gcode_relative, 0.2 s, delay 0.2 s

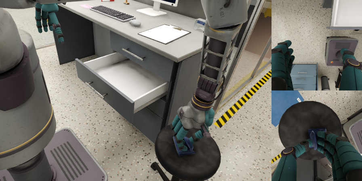R 608 -489 605, -4 3 -100, -81 58 5, 14, tips 0 -28 230, 37 14 234, 0 14 234, -37 13 234. L 419 478 881, 0 0 -100, 0 -100 0, 202, tips 0 120 232, 37 -117 234, 0 -117 234, -37 -117 234. Camera 10 -722 1324, 56 57 -60, 74 -67 6

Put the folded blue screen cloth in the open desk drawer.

T1 G91 G1 X9.6 Y-1.7 Z13.6 A-0.2 B-0.8 C0.0 S39.7
T1 M100 (ring) 0.0 1.4 -0.3
